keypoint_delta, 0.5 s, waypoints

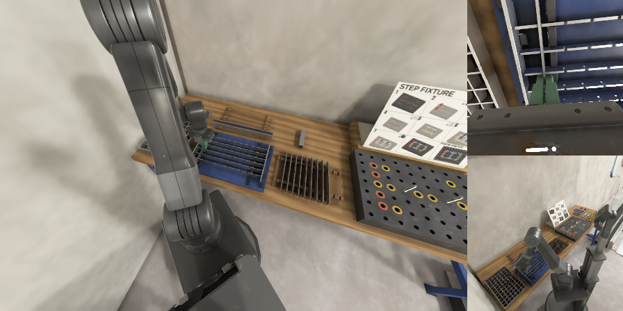R -153 633 514, 0 100 0, 95 0 -32, 2. Base. Head -32 54. Camera 659, 0 81 58, 100 0 0

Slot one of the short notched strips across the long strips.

R500503500504500498496500501 B500500500
